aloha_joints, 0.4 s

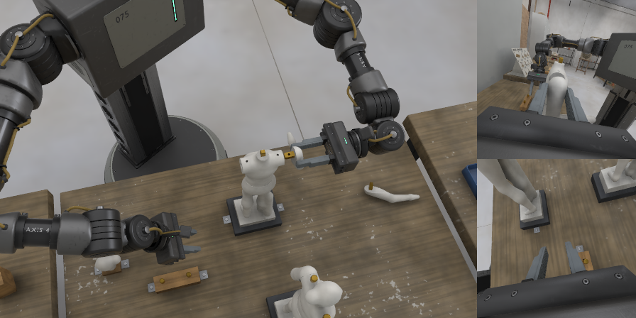R joints 86 57 -106 112 -38 -3 81, 521 -243 141, 27 51 -82, 87 -50 -3, 34. L joints 81 17 -97 49 -8 90 -111, 595 32 333, -53 -85 0, -85 53 -1, 33. Torso joints 705. Base. Camera 793 -386 1149, -31 34 -89, 71 70 2
[1.416, 0.302, -1.685, 0.857, -0.144, 1.563, -1.939, 0.30, 1.510, 0.987, -1.856, 1.956, -0.661, -0.048, 1.417, 0.31, 0.705, 0.000, 0.000, 0.000]

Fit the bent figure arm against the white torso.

[1.417, 0.305, -1.683, 0.865, -0.145, 1.558, -1.940, 0.20, 1.541, 0.845, -1.929, 1.677, -0.899, 0.028, 1.363, 0.31, 0.705, 0.000, 0.000, 0.000]
